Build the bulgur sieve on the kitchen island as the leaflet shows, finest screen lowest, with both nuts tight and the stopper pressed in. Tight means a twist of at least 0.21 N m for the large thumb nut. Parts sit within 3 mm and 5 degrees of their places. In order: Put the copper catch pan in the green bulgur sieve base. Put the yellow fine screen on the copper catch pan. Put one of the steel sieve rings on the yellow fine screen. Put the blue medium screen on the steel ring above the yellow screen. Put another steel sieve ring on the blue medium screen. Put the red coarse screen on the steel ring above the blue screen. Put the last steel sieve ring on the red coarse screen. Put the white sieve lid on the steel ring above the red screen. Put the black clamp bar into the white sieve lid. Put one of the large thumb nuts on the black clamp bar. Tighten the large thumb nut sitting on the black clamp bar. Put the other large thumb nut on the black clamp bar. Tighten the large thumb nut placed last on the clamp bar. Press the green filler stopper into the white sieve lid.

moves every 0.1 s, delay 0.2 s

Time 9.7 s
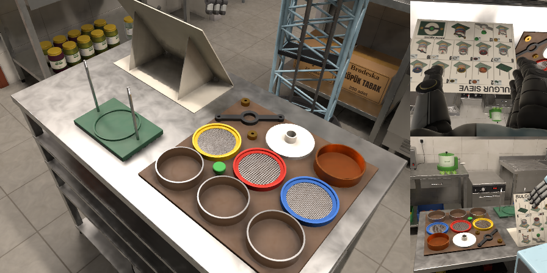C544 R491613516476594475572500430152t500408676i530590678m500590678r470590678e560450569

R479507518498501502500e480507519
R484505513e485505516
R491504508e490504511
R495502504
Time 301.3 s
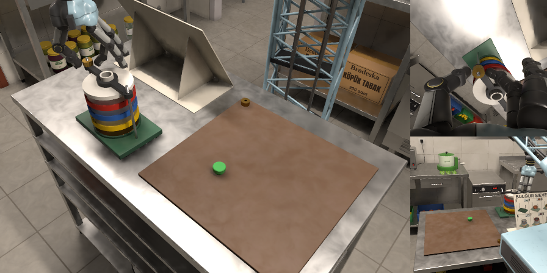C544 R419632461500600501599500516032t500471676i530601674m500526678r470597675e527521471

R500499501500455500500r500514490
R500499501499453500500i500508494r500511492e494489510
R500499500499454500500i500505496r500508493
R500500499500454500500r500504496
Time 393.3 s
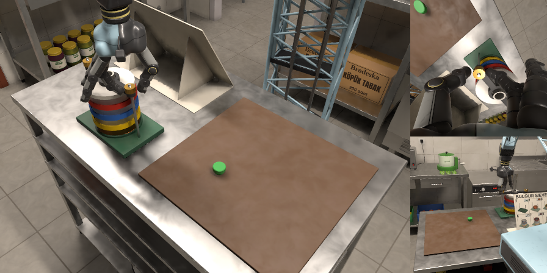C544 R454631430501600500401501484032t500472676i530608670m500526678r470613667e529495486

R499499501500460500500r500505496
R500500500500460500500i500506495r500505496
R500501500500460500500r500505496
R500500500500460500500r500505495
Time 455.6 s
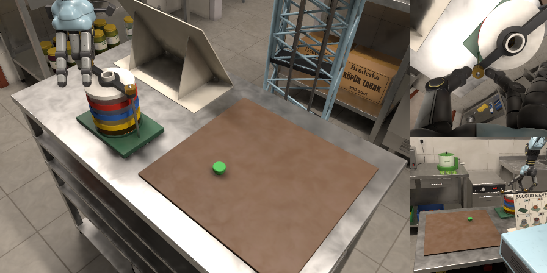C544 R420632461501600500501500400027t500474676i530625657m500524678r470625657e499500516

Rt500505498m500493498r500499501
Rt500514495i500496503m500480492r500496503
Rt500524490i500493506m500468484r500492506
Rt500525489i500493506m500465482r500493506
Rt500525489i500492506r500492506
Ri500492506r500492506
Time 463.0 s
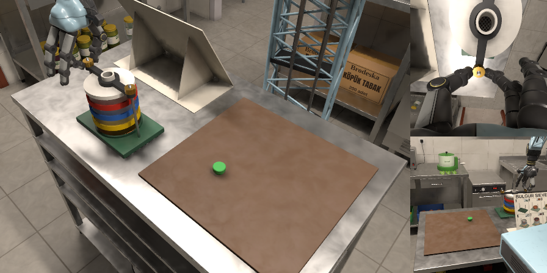C544 R419632462500600499437499422020t500477675i530595677m500520677r470594676e504499510

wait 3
Rt500514495m500477491
Rt500502499m500496499
Rt500499500m500501500
hold
Rt500499500
Rm500500499
Rt500496500i500504498m500504500r500504498
Rt500493500i500515491m500506500r500516492
Ri500519489m500506500r500519490
Rt500497500i500519488m500503500r500521487
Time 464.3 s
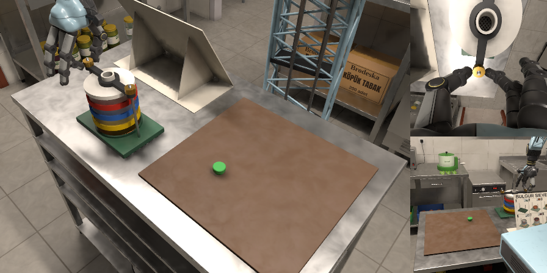C544 R419632462500600499437499422028t500473676i530597676m500524678r470596675e503499510

Ri500516489r500516489
Ri500511491r500511492
Rr500506495
Ri500502498
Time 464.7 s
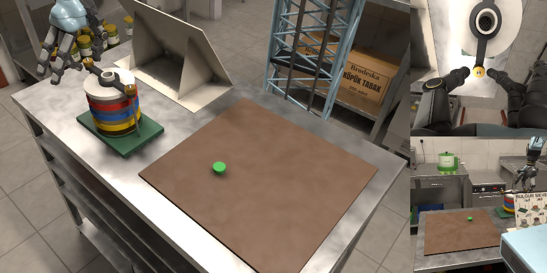C544 R419632462500600499437499422036t500469676i530620661m500529678r470621660e503499510

Ri500503497
R501499500t500498500i500503497m500502500r500503497
R501494499500501500500t500495500i500505496m500506500
R502487498
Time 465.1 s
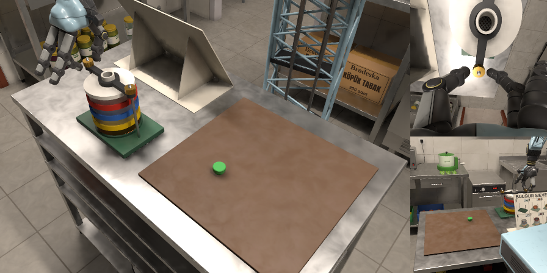C544 R419632462500600499437499422036t500469676i530620661m500529678r470622660e503499510

R502477498t500496500i500505496
R503471498i500504496
R509470494
R518474488500501499500
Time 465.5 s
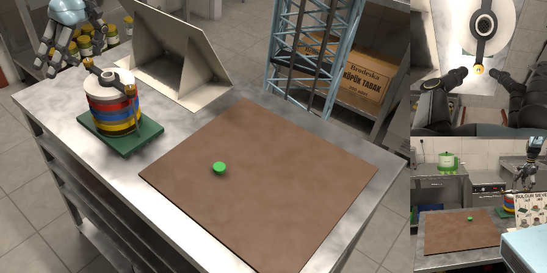C544 R420626461500600499436499423047t500464676i530623659m500534678r470622659e505497511

R530482480i500501499
R537489474501502500500
R542496470
R542498469501501500500
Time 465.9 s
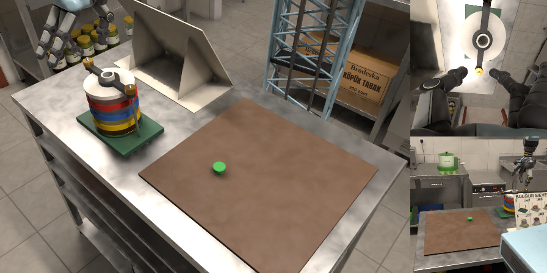C544 R428617456501600499436499423048t500464676i530625657m500534678r470622659e511490510

R543499470500501499500
R543499470500502499500
R543498470500502500500
R542499470
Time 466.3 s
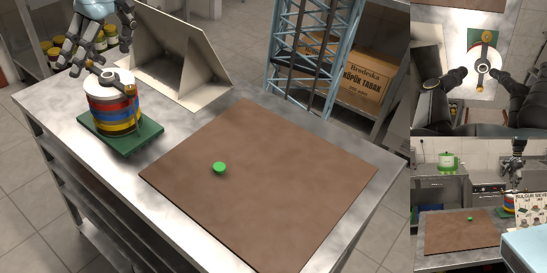C544 R445616444500600499434500425048t500464676i530625656m500534678r470622659e521485505

R542499470500501500500
R542500469500502499500
R542504469
R541510471500501500500
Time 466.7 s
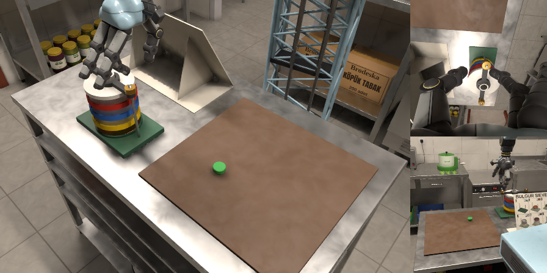C544 R462615431500600500432500426048t500464676i530625656m500534678r470622659e530482499

R539518473
R537524475
R535529476
R533531477
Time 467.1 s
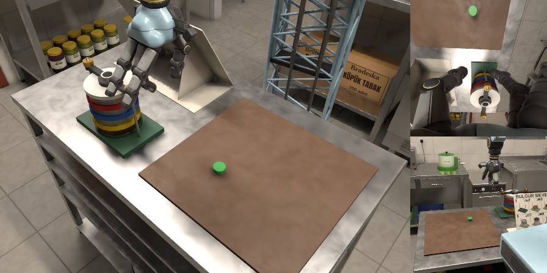C544 R478620420500600500431500428048t500464676i530625656m500534678r470622659e538483492

R533533477
R533534477500500500500
R533536478
R532535479
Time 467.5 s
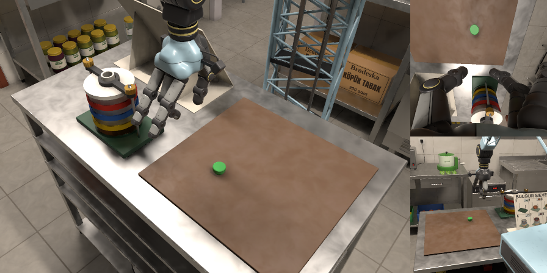C544 R491633410500600500431500428048t500464676i530625656m500534678r470622659e542488484

R529533482
R526532485
R519531489
R512530493
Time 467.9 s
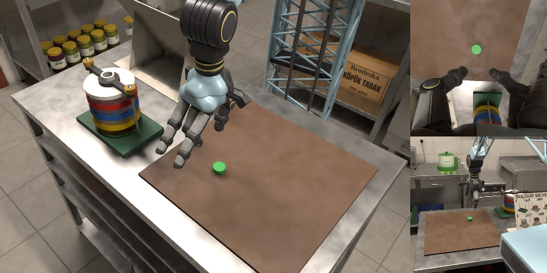C544 R503647402500600500431500428048t500464676i530625656m500534678r470622659e546497474

R506528496
R503526498
R502522500
R501517500
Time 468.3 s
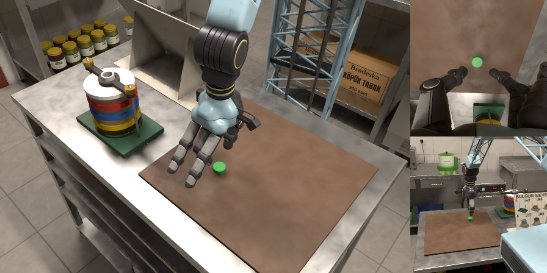C544 R508659399500600500431500428048t500464676i530625656m500534678r470622659e547504468

R501511501
R500506500
R500502499
R500501500
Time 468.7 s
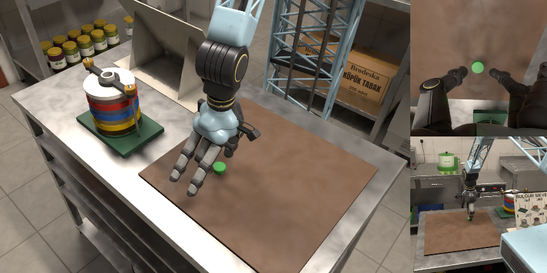C544 R508665399500600500431500427048t500464676i530625656m500534678r470622659e546509466

hold
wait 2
R500502500t500502500m500498500r500503497
R500505500i500499501m500497500r500502498
R500507501t500508499i500495505m500488498r500499500
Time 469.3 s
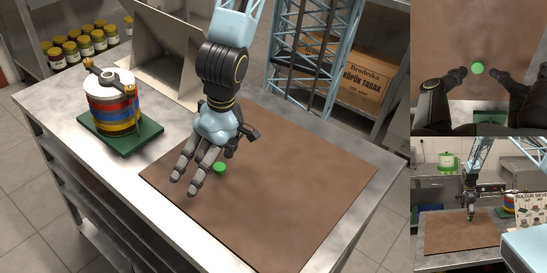C544 R508666399500600500431500428048t500464676i530625657m500534678r470622659e546510466

R500508501t500502500i500500501m500499500r500503497
R501509501t500505499i500499501m500494499r500503497
R501509500t500498500i500502498m500504501r500508493
R500507500r500505496
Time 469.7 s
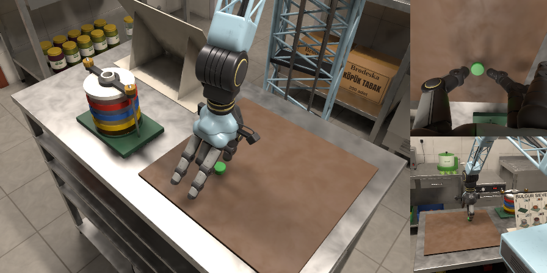C544 R508668399500600500431500428036t500468675i530623659m500527677r470619662e546511465

R500505500i500503497m500504501r500505496
R500504501t500499501
R500503500
Ri500504496
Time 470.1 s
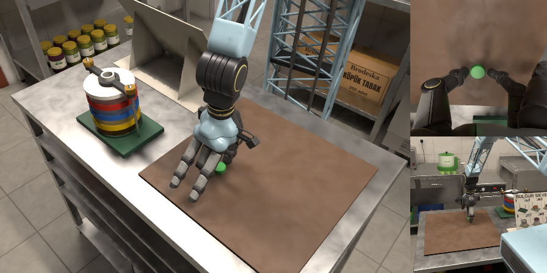C544 R508671399500600500431500428040t500467675i530622659m500531678r470624658e545513464

Rr500502498
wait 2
Rt500504500i500503498m500497500r500502498
Rt500505500m500495500
Rt500505500
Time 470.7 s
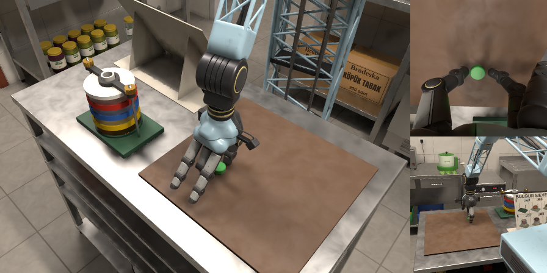C544 R508672399500600500431500428041t500467676i530622659m500531678r470623659e545514464

Rt500505500m500496500
Rt500505500m500496500
Rt500505500m500495500
Rt500503499i500499501m500496499r500502498
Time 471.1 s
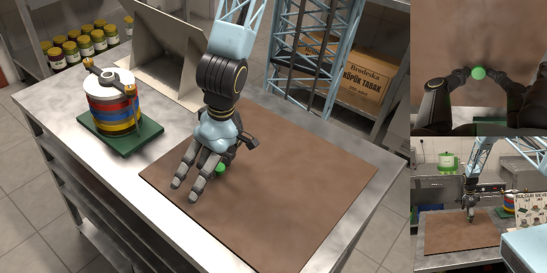C544 R509672399500600500431500428031t500472676i530624657m500526678r470622659e545514464

Rt500506497i500494505m500489496r500499501
Rt500511496i500493506m500483494r500495504
Ri500492506m500483494r500492506
Rt500512496i500492506m500483494r500491507
Ri500492506r500492506
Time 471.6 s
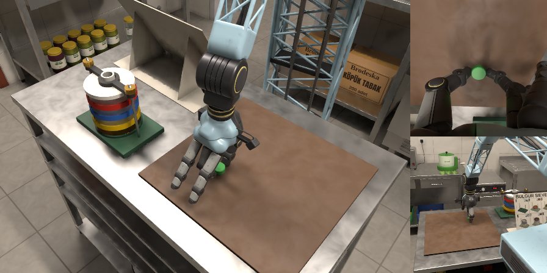C544 R509672399500600500431500428028t500474676i530620661m500525678r470620661e545514464

Ri500492505r500492505
Ri500492505
Ri500492505r500496503
R500499500i500492505r500494504
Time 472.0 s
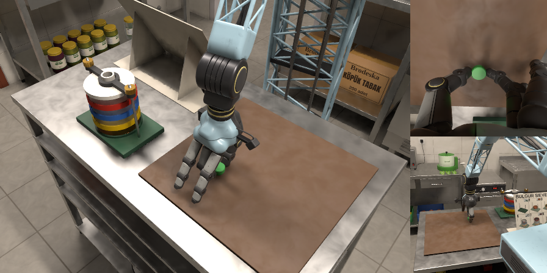C544 R509672399500600500431500428027t500474675i530611668m500525678r470610669e545514464

R500495500i500492505m500482494r500495503
R501489500i500493504r500500499
R500481500r500501499
R499475500r500498501
